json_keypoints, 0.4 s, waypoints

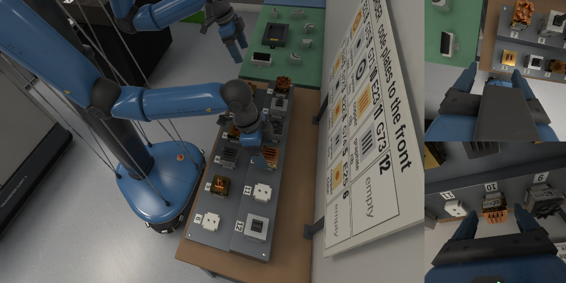R 607 -77 111, 40 3 -91, -8 100 0, 80. L 425 281 169, 42 3 -90, 7 -100 0, 80. Base. Camera 622 -439 685, -25 50 -83, 93 36 -7
{"right": {"points": [558.3, -80.2, 221.0, 610.6, -126.5, 111.4, 603.1, -27.0, 111.2]}, "left": {"points": [373.6, 277.4, 277.9, 428.1, 231.6, 169.1, 421.0, 331.1, 169.5]}, "base": [0.0, 0.0, 0.000]}

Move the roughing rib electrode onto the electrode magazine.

{"right": {"points": [480.0, -86.0, 228.7, 532.5, -132.4, 119.2, 524.9, -32.9, 118.9]}, "left": {"points": [373.1, 277.2, 278.2, 427.6, 231.5, 169.4, 420.5, 331.0, 169.8]}, "base": [0.0, -0.1, 0.000]}
